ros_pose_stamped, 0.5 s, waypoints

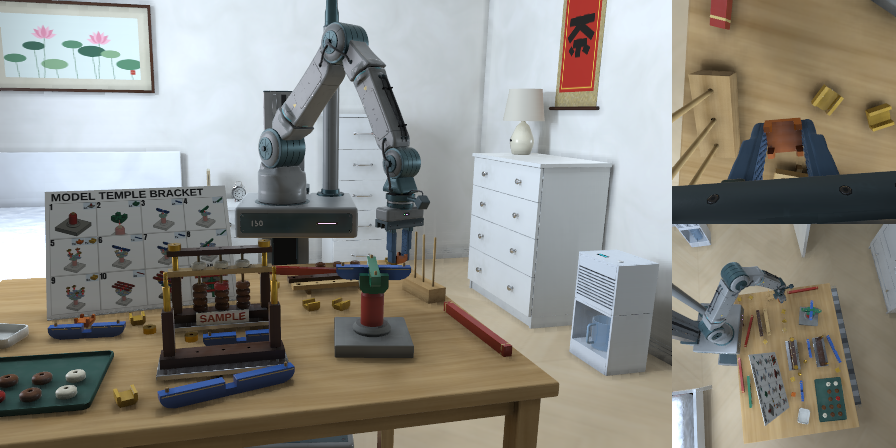R 441 295 878, 0 0 -100, 50 -86 0, 31. Base. Camera 1716 80 1217, -98 5 -20, 5 100 1
pose: {position: {x: 0.4407, y: 0.2947, z: 0.8784}, orientation: {x: -0.965, y: -0.260, z: -0.002, w: 0.000}}
gripper: {position: 0.0306}
base: {forward: 0.0000, left: 0.0000, turn_left: 0.000}

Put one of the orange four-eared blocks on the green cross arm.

pose: {position: {x: 0.4883, y: 0.2689, z: 0.9746}, orientation: {x: -0.993, y: -0.115, z: 0.002, w: 0.001}}
gripper: {position: 0.0257}
